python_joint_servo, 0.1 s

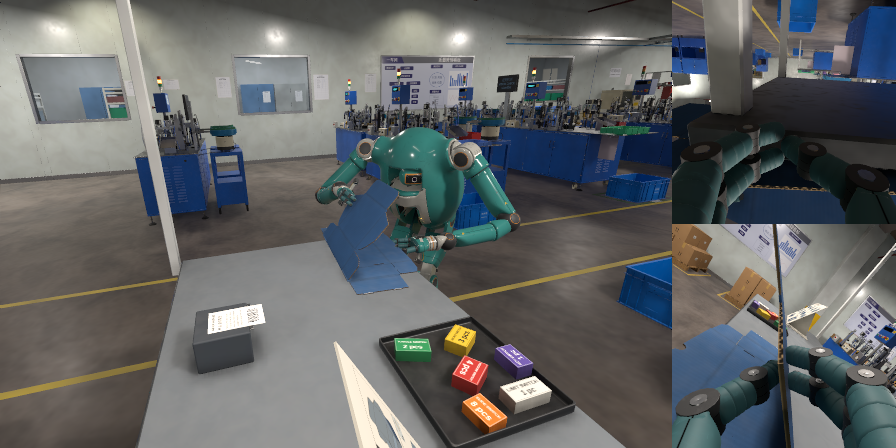R joints 47 44 -27 124 28 -24 72, 542 -16 938, 65 76 0, 58 -50 64, 0, tips 0 -7 143, 12 8 145, -12 9 146. L joints 19 42 -23 113 -23 4 -34, 499 123 766, 76 -65 -1, 65 76 0, 0, tips 0 7 143, 12 -8 145, -12 -7 145. Torso joints 381. Base. Camera 1604 712 1304, -75 -58 -33, -60 80 -3
right.servo_j([0.821, 0.770, -0.473, 2.169, 0.484, -0.420, 1.251])
right.gripper.move(0.000)
right.move_thumb(0.000, -0.007, 0.143)
right.move_index(0.012, 0.008, 0.145)
right.move_middle(-0.012, 0.009, 0.146)
left.servo_j([0.339, 0.736, -0.397, 1.969, -0.404, 0.075, -0.596])
left.gripper.move(0.000)
left.move_thumb(0.000, 0.007, 0.143)
left.move_index(0.012, -0.008, 0.145)
left.move_middle(-0.012, -0.007, 0.145)
torso.move(0.381)
base.move(0.000, 0.000, 0.000)

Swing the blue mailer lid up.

right.servo_j([0.822, 0.771, -0.474, 2.167, 0.486, -0.419, 1.251])
right.move_thumb(0.000, 0.002, 0.138)
right.move_index(0.012, 0.000, 0.142)
right.move_middle(-0.012, -0.001, 0.142)
left.servo_j([0.340, 0.738, -0.398, 1.969, -0.403, 0.073, -0.595])
left.gripper.move(0.004)
left.move_thumb(0.000, 0.011, 0.145)
left.move_index(0.012, -0.010, 0.147)
left.move_middle(-0.012, -0.010, 0.147)
